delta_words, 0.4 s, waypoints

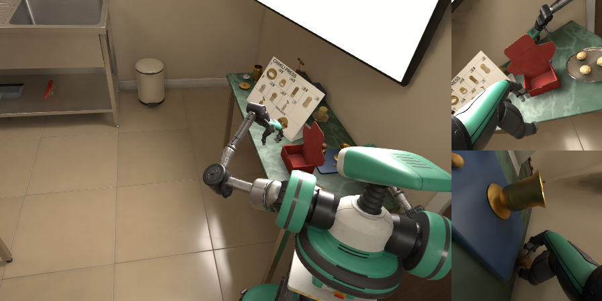R 836 1134 1211, 54 80 27, -24 -17 96, 27, tips 15 24 124, 24 64 125, 6 67 125, -10 40 60, -21 39 55. L 300 989 1130, 0 100 0, -89 0 -46, 54, tips 15 -13 124, 24 -81 125, 6 -82 125, -10 -40 66, -22 -39 59. Base. Camera 1920, 7 68 73, 100 -10 0

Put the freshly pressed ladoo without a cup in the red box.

R left 9 up 42 near 7 tipaway 0 close 15t501508499i499497499m500496499r500500498l500501498 L right 0 open 1t500500500i500500500m500500500r499500500l500500500 B500500500
